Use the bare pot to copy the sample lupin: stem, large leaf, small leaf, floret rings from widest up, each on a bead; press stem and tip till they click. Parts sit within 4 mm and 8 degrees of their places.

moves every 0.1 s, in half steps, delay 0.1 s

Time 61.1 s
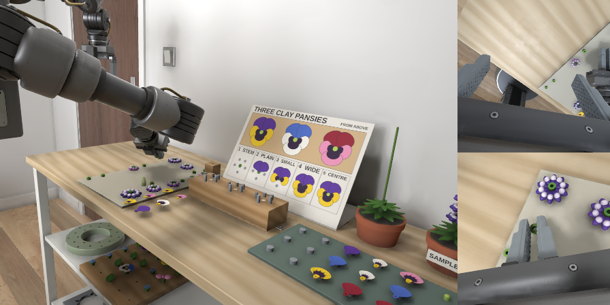C516 R444591543512568572599500484011e478538440 L380530560500600500597500475110e323453538

R596446436500518500500
R599452433500518500500
R599458433500518500500
R603462430500520500500
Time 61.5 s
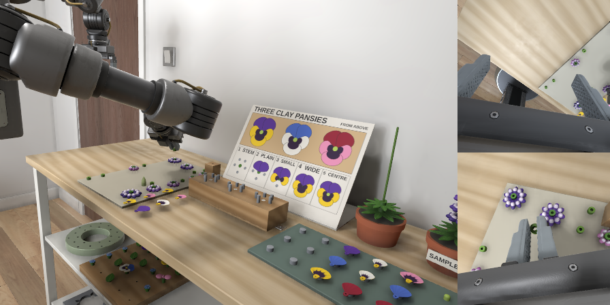C516 R462580531519568571596500474011e488532428 L381530560500600500597500475110e323453538

R605466429497520501500
R607466430498520499500e538464429
R605466429500520500500e536462424
R601466429500520500500
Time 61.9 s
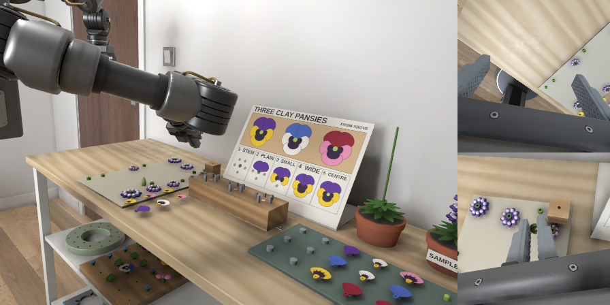C516 R482574517528568567592500461011e495526414 L381530560500600500597500475110e323453538

R599464429500520500500
R601462429500520500500
R601460429500520500500
R603458430500520500500
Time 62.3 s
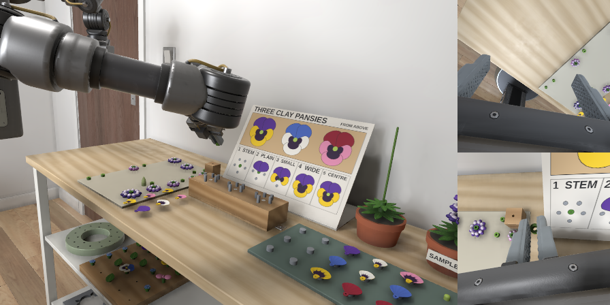C516 R502567504537568563586500450011e500520399 L381530560500600500597500475110e323453538

R602456432498520499500
R600454431498520499500
R598452430500520500500
R595452429500520500500
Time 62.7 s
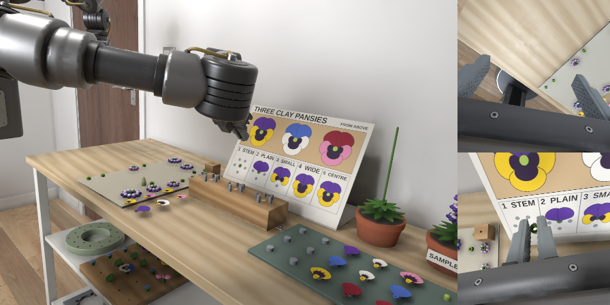C516 R521558490545568558579500439011e501514388 L381530560500600500597500475110e323453538

R595452429500522500500
R595452429500522500500
R597454428500522500500
R597454428500522500500
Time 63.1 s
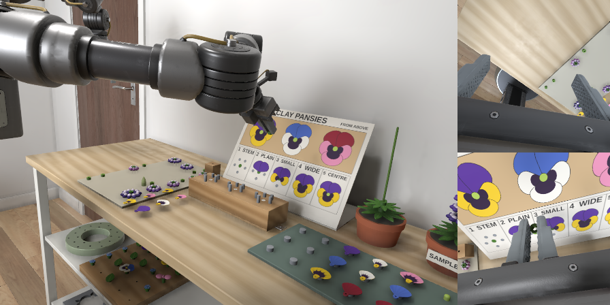C516 R539549477552568551570501428011e501509379 L381530560500600500597500475110e323453538

R599454429498522499500e499472476
R598454430499522497500
R598454432501522498500
R594458431501522498500
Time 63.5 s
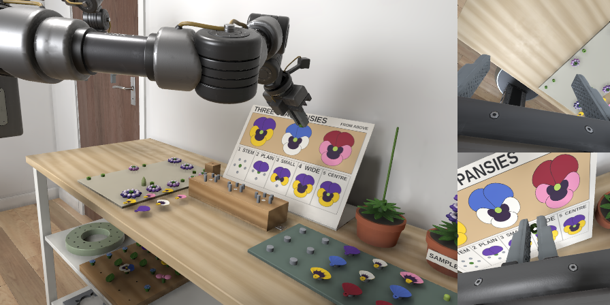C516 R559540463559568543559500419011e501505375 L381530560500600500597500475110e323453538

R597458428500522500500
R599462424498522499500
R601462425500522500500
R600464427501520498500
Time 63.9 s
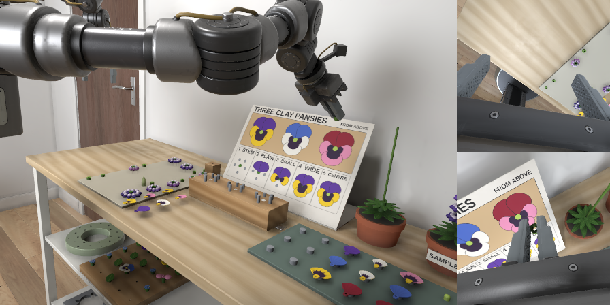C516 R577533449564569534547500412011e501501376 L381530560500600500597500475110e323453538

R598472430501516498500
R595484433
R580500444
R552518463
